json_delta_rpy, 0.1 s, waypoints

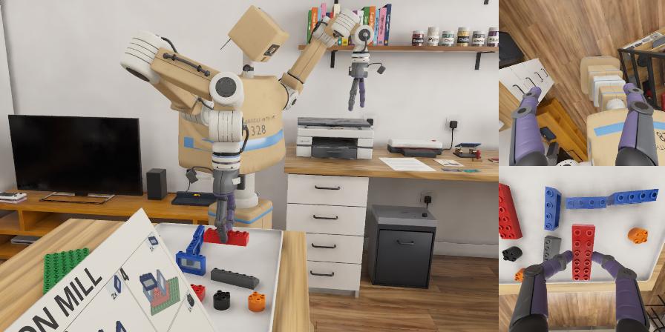R 277 -525 81, 0 0 -100, -32 95 0, 25, tips 0 -21 145, 0 21 146. L 343 222 306, 0 0 -100, 0 -100 0, 126, tips 0 75 146, 0 -74 147. Base. Camera 731 -1225 437, -48 84 -24, 87 50 1

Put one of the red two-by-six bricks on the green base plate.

{"right": {"position": {"x": -4.3, "y": -2.5, "z": 10.0}, "grip": 0.08, "thumb": {"thumb_x": 0.0, "thumb_y": 23.3, "thumb_z": -10.1}, "index": {"index_x": 0.0, "index_y": -34.5, "index_z": -17.2}}, "left": {"position": {"x": -0.2, "y": 0.1, "z": 0.4}, "rotation": {"roll": -0.1, "pitch": -0.1, "yaw": 0.0}}}
